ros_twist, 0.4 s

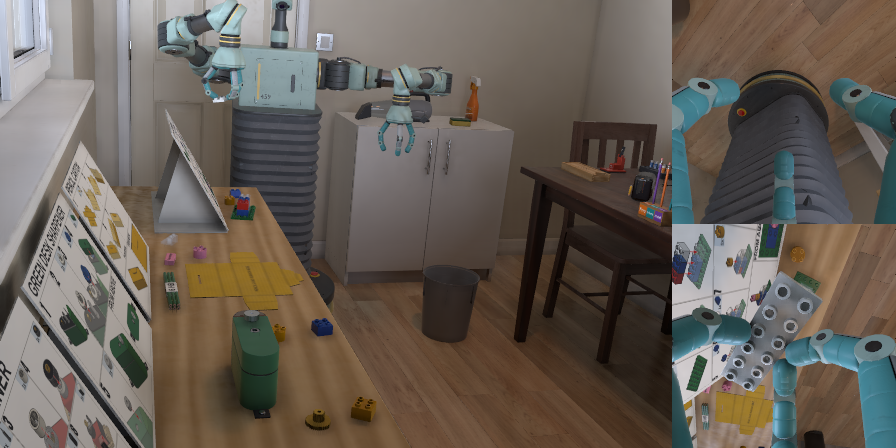R 571 -173 321, -1 -2 -100, 16 99 -2, 22, tips 0 -34 134, 5 7 132, -12 7 130. L 331 395 156, 0 0 -100, 99 -11 0, 76, tips 0 46 147, 39 -23 147, -40 -23 146. Base. Camera 2674 -160 598, -95 15 -29, 13 99 7

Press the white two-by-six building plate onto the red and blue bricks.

right_twist: {linear: {x: 0.077, y: 0.082, z: -0.122}, angular: {x: -0.15, y: 0.06, z: 0.17}}
right_gripper: {position: 0.007}
right_thumb: {thumb_x: 0.000, thumb_y: 0.000, thumb_z: 0.000}
right_index: {index_x: 0.000, index_y: 0.000, index_z: 0.000}
right_middle: {middle_x: 0.000, middle_y: 0.000, middle_z: 0.000}
left_twist: {linear: {x: 0.000, y: 0.000, z: 0.000}, angular: {x: 0.00, y: 0.00, z: 0.00}}
left_gripper: {position: 0.076}
left_thumb: {thumb_x: 0.000, thumb_y: 0.000, thumb_z: 0.000}
left_index: {index_x: 0.000, index_y: 0.000, index_z: 0.000}
left_middle: {middle_x: 0.000, middle_y: 0.000, middle_z: 0.000}
cmd_vel: {linear: {x: 0.000, y: 0.000}, angular: {z: 0.000}}
